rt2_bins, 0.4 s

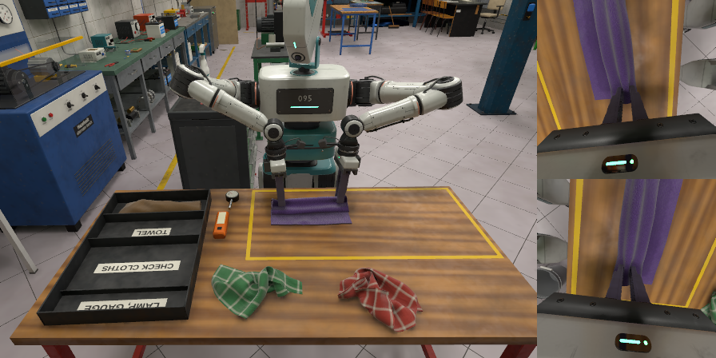R 368 -89 859, 11 9 -99, 99 6 11, 15. L 354 114 860, 11 -8 -99, -99 -6 -11, 16. Base. Camera 1299 -106 1535, -85 -2 -53, -1 100 -2

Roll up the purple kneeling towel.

0 116 128 142 129 146 128 234 118 128 142 127 146 128 234 128 128 128
